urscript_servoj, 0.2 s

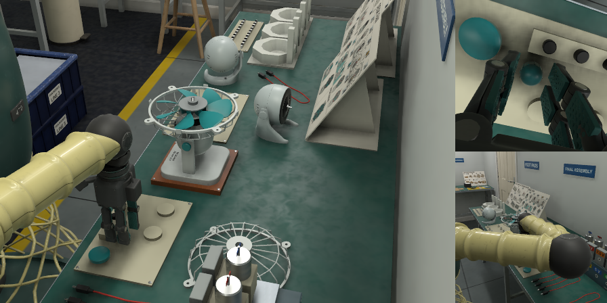R joints 101 61 73 137 89 82 -97, 503 -208 34, 0 0 -100, 12 99 0, 38. Torso joints 531. Base. Camera 858 -1042 844, -13 81 -57, 99 15 -1
servoj([1.7671, 1.0601, 1.2801, 2.3946, 1.5511, 1.4236, -1.6950])
rq_move(168)
set_torso([0.531])
set_base([0.000, 0.000, 0.0000])

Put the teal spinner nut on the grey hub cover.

servoj([1.7646, 1.0607, 1.2772, 2.3941, 1.5464, 1.4210, -1.6955])
